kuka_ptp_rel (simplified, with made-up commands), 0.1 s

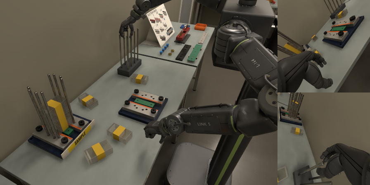R joints 107 30 -115 84 93 -40 22, 625 -84 273, -1 0 -100, 83 56 -1, 25, tips 13 20 104, 20 59 105, 5 58 105, -8 34 56, -18 33 50. L joints 85 119 -134 128 49 -16 11, 248 399 73, 0 0 -100, -96 27 0, 43, tips 13 -11 104, 20 -67 105, 5 -67 105, -8 -34 55, -18 -33 50. Torso joints 848. Base. Camera 103 882 691, 33 -72 -61, -91 -42 1

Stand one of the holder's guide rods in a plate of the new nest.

R: PTP_REL {A1 -0.14, A2 -0.05, A3 -0.16, A4 -0.06, A5 -0.09, A6 0.25, A7 0.03}
L: GRIP(42.4)
